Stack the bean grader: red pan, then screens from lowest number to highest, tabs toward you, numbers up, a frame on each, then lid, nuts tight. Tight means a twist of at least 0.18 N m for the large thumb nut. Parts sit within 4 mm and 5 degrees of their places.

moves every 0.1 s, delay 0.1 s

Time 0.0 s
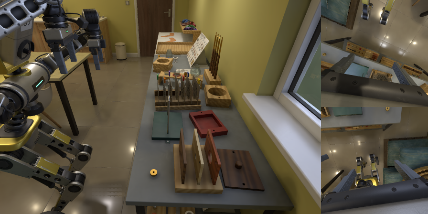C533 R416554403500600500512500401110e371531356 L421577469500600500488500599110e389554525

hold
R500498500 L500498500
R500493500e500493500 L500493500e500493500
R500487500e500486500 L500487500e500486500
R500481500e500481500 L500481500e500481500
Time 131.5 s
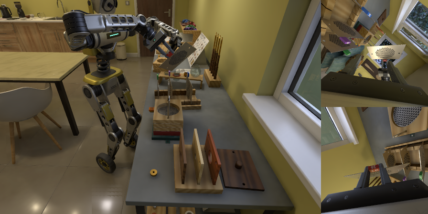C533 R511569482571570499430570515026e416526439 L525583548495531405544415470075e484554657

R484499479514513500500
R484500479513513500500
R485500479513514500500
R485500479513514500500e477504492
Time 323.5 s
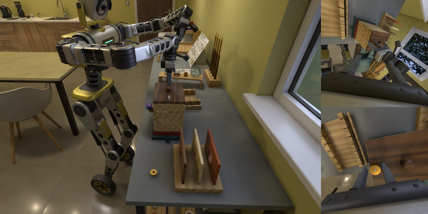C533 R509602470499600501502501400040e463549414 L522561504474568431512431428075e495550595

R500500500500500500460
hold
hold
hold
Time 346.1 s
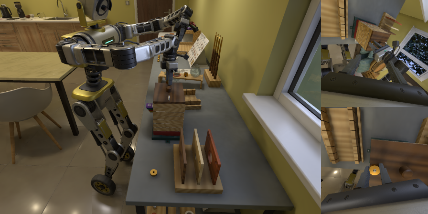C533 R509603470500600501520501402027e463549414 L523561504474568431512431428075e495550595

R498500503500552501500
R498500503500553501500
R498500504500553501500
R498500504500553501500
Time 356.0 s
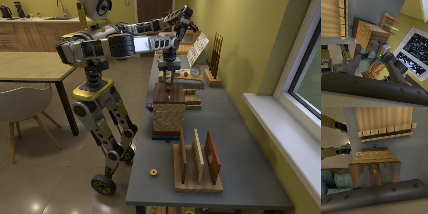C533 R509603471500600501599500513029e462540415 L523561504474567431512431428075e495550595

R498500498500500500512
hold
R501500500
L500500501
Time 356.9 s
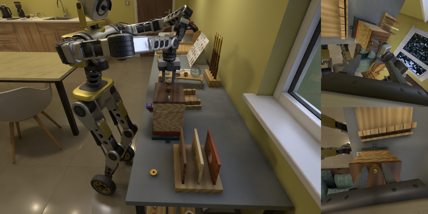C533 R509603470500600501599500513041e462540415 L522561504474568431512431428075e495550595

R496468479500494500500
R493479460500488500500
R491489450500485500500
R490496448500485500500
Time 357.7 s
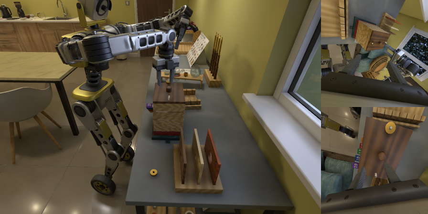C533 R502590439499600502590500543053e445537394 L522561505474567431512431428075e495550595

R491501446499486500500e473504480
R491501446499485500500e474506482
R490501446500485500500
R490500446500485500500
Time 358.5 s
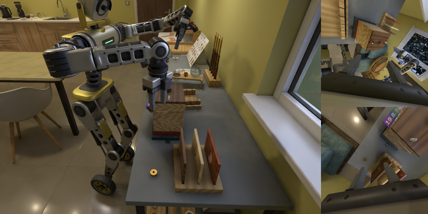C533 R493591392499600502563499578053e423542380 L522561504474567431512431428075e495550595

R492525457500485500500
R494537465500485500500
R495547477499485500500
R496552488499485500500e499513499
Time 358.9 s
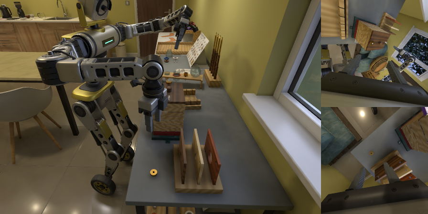C533 R490601373499600502544499590053e418548377 L522561504474568431512431428075e495550595

R499554497500485499500
R501554501500485499500
R500555501500485500500
R500553500500486500500
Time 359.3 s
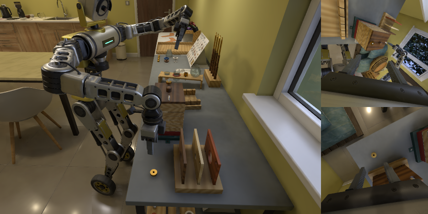C533 R489625370499600501523499597053e419555377 L522561505474568431512431428075e495551595

R500546500500489499500
R500536500500492499500
R499520500
hold
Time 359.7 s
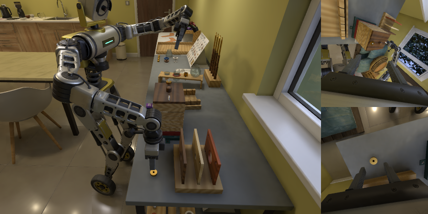C533 R489645370499600501506499600053e423563379 L522561504474568431512431428075e495551595

R500500500
hold
R501502500
R501514500499499500500
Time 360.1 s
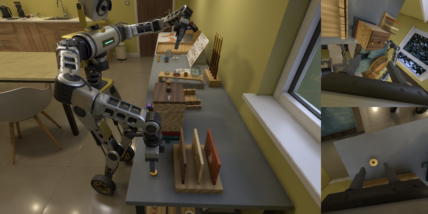C533 R488647370499600501505499600053e423563379 L522561504474568431512431428075e495551595

R501526500
R500528500
R500523500500501499500
R500516500 L500500500
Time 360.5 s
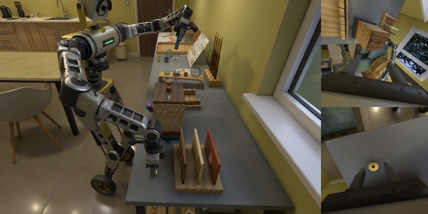C533 R489657370499600500504500600053e426568381 L523561504474568431512431428075e495551595

R500511500
hold
R500502500
hold
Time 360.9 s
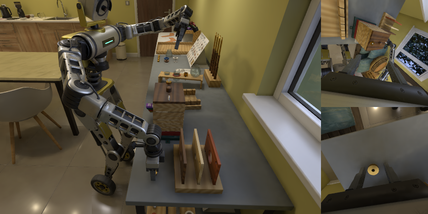C533 R489660370500600500505500600053e427570382 L523561504474568431512431428075e495551595

R500500500500500500460
R500500500500500500460
R500500500500500500462
hold
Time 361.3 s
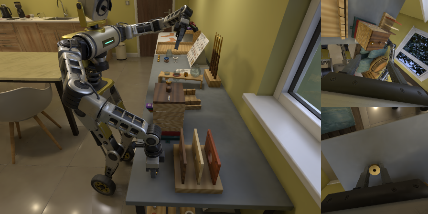C533 R489661370500600500505500600028e427570382 L522561504474568431512431428075e495551595

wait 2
R500491500
R500482499
R500476499
R500476500
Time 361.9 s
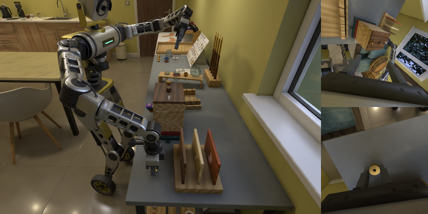C533 R489656370500600500505500600028e426568381 L522561504474568431512431428075e495551595

R500485500
hold
R500500500
hold
R500497502500499500500
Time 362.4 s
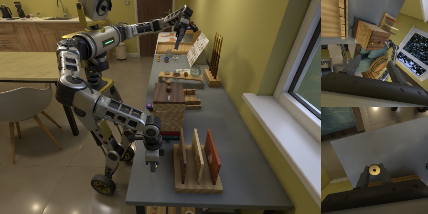C533 R489650370500600500505500600028e424565380 L523561504474568431512431428075e495551595

R502482506500495500500
R504466512500491500500e495483496
R506459522500488500500e499479497
R508459529500487501500
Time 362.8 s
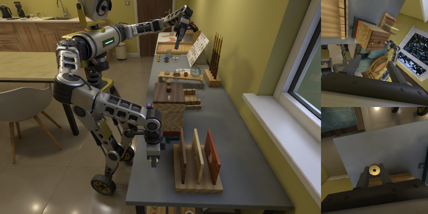C533 R490643372500600500498500600028e422562379 L523561504474568431512431428075e495551595

R511460534500487501500
R512461537501487500500
R512461538501486500500
R511462537500486500500
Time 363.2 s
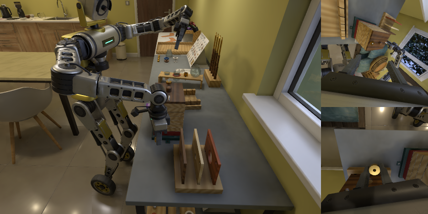C533 R494625387500600500478500598028e424554379 L523561504474568431512431428075e495550595

R511463537500487500500
R510463536501487500500
R510462536501487500500
R511463537500487500500
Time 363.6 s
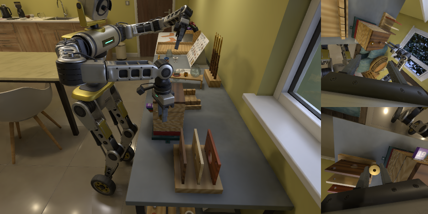C533 R499609402500600501459500591028e430549382 L523561504474568431512431428075e495550595

R511463538500487500500
R511464538500487500500e521481517
R511469536500487500500e522483519
R511476533500488500500e519487518
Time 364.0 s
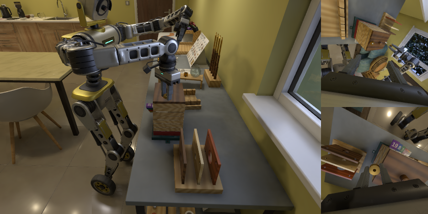C533 R504593419500600501442500581028e438541388 L523561504474568431512431428075e495550595

R507494521501493500500e512495511
R502511508
R500512501
hold
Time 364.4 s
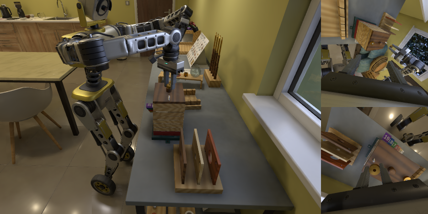C533 R507589428500600501433499574028e444539393 L523561505474568431512431428075e495550595

R500500500
hold
hold
R500500500
R500503500
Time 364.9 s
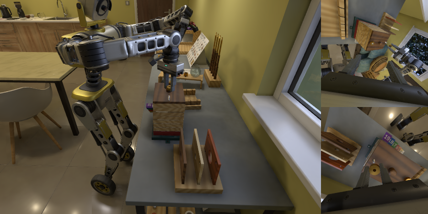C533 R507590428500600501433499574028e444539393 L523561504474568431512431428075e495550595

R500510499
R500513499
R500512499500499499500
R500509500
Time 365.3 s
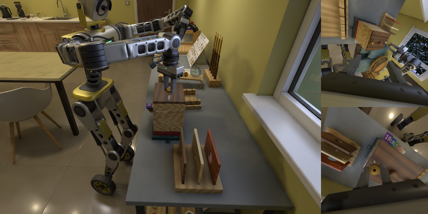C533 R507594428500600501433499574028e444541392 L523561504474568431512431428075e495550595

R499507500500500500500
R500505500
R500504500
R500504501
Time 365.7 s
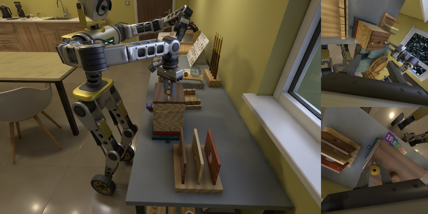C533 R507597428501600501432500574028e444542392 L523561504474568431512431428075e495550595

R500504500
R500504500
R500506500
R500507500
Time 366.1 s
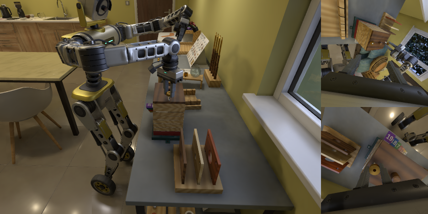C533 R507598428501600501432500574028e444543392 L522561505474568431512431428075e495550595

hold
hold
R499505500
R499503499
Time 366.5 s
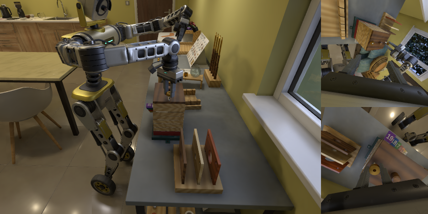C533 R507598428501600501432500574028e444543392 L522561505474568431512431428075e495550595

R500503498
hold
R500503498 L500500499
hold
R500503499
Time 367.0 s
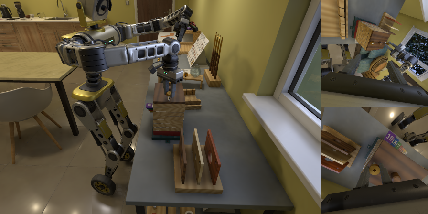C533 R507598428501600501432500574028e444543392 L522561505474567431512431428075e495550595

R500503500
R500502501
R499502501 L501500500
R498502501
R498502500
R498502499
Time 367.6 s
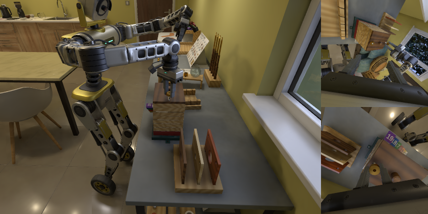C533 R507598428501600501432500574028e444543392 L523561504474568431512431428075e495550595

R499502498
R500503498
R501502499
R501502501
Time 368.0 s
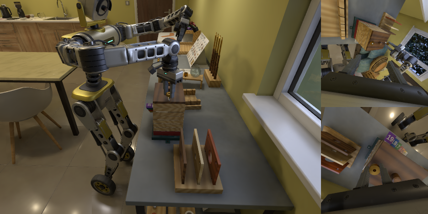C533 R507599427501600501432500574028e443543391 L523561504474568431512431428075e495550595

R500502501
R500502501
hold
hold
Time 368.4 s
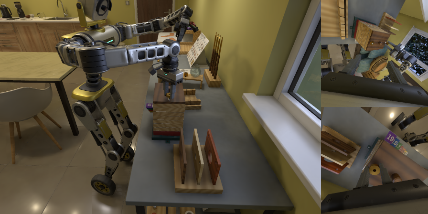C533 R507600428501600501432500574028e444544391 L523561504474568431512431428075e495550595

hold
R500503501
R500506501
R500507501
R501505501
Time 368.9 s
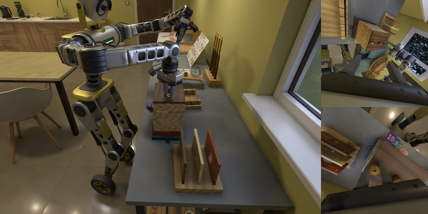C533 R507601428500600501432500574028e444544391 L523561504474568431512431428075e495550595

R501503501
hold
hold
R501502501500521500500
R501502501500543500500
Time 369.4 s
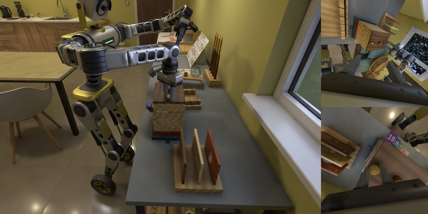C533 R507602428500600501433500574028e444545391 L522561504474568431512431428075e495550595

R501502501501551500500
R501502501501552500500e499496500
R501502501501552501500
R501502501501552501500
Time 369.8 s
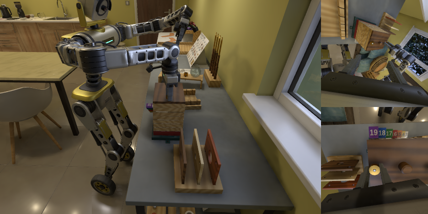C533 R507602428501600501495499600028e444544391 L522561504474568431512431428075e495550595

R501502501501552500500
R501502501501552500500
R501502501501552501500
R501502501501552501500e500495501 L500500500
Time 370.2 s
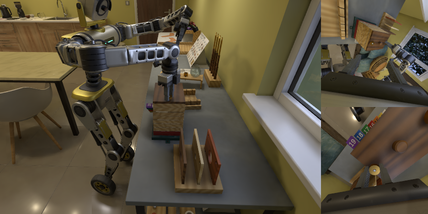C533 R507602428501600501566499575028e444543392 L522561504474568431512431428075e495550595

R501502501500552500500
R501502501500553500500
R501502501501553501500
R501502501501552501500
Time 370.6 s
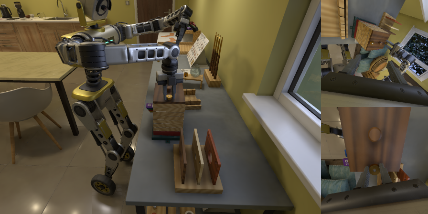C533 R507602428501600501600499508028e444541392 L522561504474568431512431428075e495550595

R500502501501552500500
R500502501501549500500e500496501
R500502501501531501500
hold
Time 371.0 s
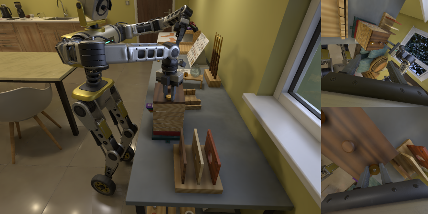C533 R507602428501600501578500438028e444539392 L522561504474568431512431428075e495550595

hold
hold
R500502501500501500515
R500502501500501500512
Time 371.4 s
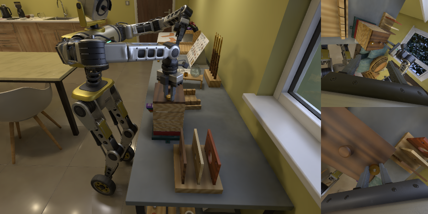C533 R507602428501600501572500430028e444539393 L522561504474568431512431428075e495550595

hold
hold
R499500499500488500500 L500500499
R499500499500467500500
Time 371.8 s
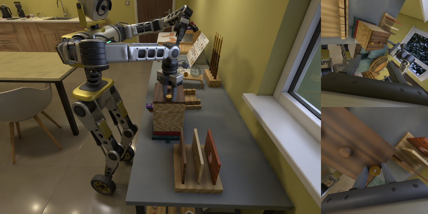C533 R507603428501600501573500432040e444539393 L522561504474568431512431428075e495550595

R500500499500453500500
R501499500500448500500 L500500501
R501499501500448499500
R500500501500448499500e500500500
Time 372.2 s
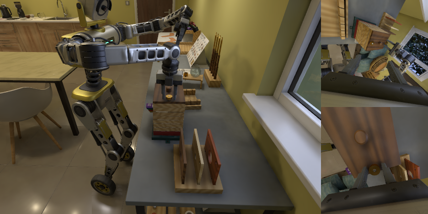C533 R507602428500600501600500494040e444541392 L523561504474568431512431428075e495550595

R499500500499447499500
R500500500499447499500
R500500500500448499500
R500500499500448500500
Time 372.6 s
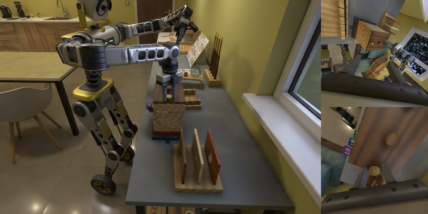C533 R507603428501600501575499566040e444542392 L522561504474568431512431428075e495550595

R500500500499448499500
R500500500499448499500
R500500500500447500500
R500500500500447500500e500501500
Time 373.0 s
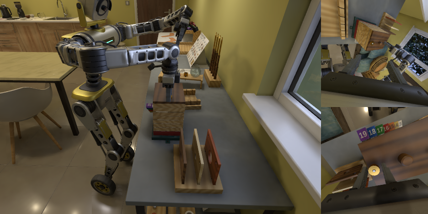C533 R507602428501600501507499600040e444544392 L523561504474568431512431428075e495550595

R500500500500448499500
R500500500500448499500
R500500500500448499500
R500500500499448499500
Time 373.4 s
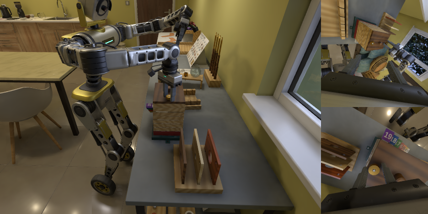C533 R507602428501600501434499575040e444545391 L523561505474568431512431428075e495551595

R500500500499447500500
R500500500500447500500e500500500
R500500500500448500500
R500500500500448499500
